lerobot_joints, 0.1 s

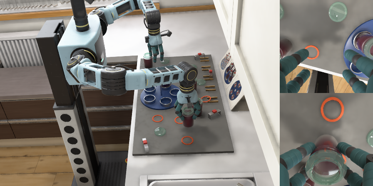R joints 116 52 -125 91 -75 76 29, 515 -303 98, 1 0 -100, -100 -7 -1, 32, tips 19 -24 130, 19 24 131, -19 23 131, -19 -24 131. L joints 99 44 -89 122 -81 92 6, 377 113 152, 1 -1 -100, 31 -95 1, 53, tips 18 35 131, 19 -34 132, -19 -35 131, -19 35 131. Torso joints 729. Base. Camera 456 -1433 1064, -10 80 -59, 99 5 -9
{"right_j1.pos": 116.0, "right_j2.pos": 52.2, "right_j3.pos": -125.0, "right_j4.pos": 91.5, "right_j5.pos": -75.0, "right_j6.pos": 75.6, "right_j7.pos": 28.5, "right_grip.pos": 29, "right_thumb_x.pos": 19.1, "right_thumb_y.pos": -24.3, "right_thumb_z.pos": 130.4, "right_index_x.pos": 18.6, "right_index_y.pos": 24.2, "right_index_z.pos": 130.9, "right_middle_x.pos": -18.6, "right_middle_y.pos": 23.3, "right_middle_z.pos": 130.6, "right_ring_x.pos": -18.6, "right_ring_y.pos": -24.0, "right_ring_z.pos": 130.8, "left_j1.pos": 99.5, "left_j2.pos": 44.3, "left_j3.pos": -89.0, "left_j4.pos": 122.2, "left_j5.pos": -80.6, "left_j6.pos": 92.3, "left_j7.pos": 6.2, "left_grip.pos": 48, "left_thumb_x.pos": 18.4, "left_thumb_y.pos": 35.0, "left_thumb_z.pos": 131.2, "left_index_x.pos": 18.6, "left_index_y.pos": -34.4, "left_index_z.pos": 131.6, "left_middle_x.pos": -18.6, "left_middle_y.pos": -34.8, "left_middle_z.pos": 131.0, "left_ring_x.pos": -18.6, "left_ring_y.pos": 35.0, "left_ring_z.pos": 131.3, "t1.pos": 729.0, "forward.pos": 0.0, "left.pos": 0.0, "turn_left.pos": 0.0}

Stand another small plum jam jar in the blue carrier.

{"right_j1.pos": 118.3, "right_j2.pos": 52.4, "right_j3.pos": -124.2, "right_j4.pos": 103.6, "right_j5.pos": -75.8, "right_j6.pos": 75.5, "right_j7.pos": 29.6, "right_grip.pos": 16, "right_thumb_x.pos": 18.9, "right_thumb_y.pos": -14.7, "right_thumb_z.pos": 128.4, "right_index_x.pos": 18.6, "right_index_y.pos": 8.4, "right_index_z.pos": 125.8, "right_middle_x.pos": -18.6, "right_middle_y.pos": 8.6, "right_middle_z.pos": 125.7, "right_ring_x.pos": -18.6, "right_ring_y.pos": -8.2, "right_ring_z.pos": 125.9, "left_j1.pos": 97.6, "left_j2.pos": 58.8, "left_j3.pos": -89.9, "left_j4.pos": 132.2, "left_j5.pos": -82.9, "left_j6.pos": 92.2, "left_j7.pos": -3.5, "left_grip.pos": 48, "left_thumb_x.pos": 18.4, "left_thumb_y.pos": 35.5, "left_thumb_z.pos": 131.2, "left_index_x.pos": 18.6, "left_index_y.pos": -34.9, "left_index_z.pos": 131.6, "left_middle_x.pos": -18.6, "left_middle_y.pos": -35.2, "left_middle_z.pos": 131.1, "left_ring_x.pos": -18.6, "left_ring_y.pos": 35.5, "left_ring_z.pos": 131.4, "t1.pos": 729.7, "forward.pos": 0.0, "left.pos": 0.1, "turn_left.pos": 0.0}
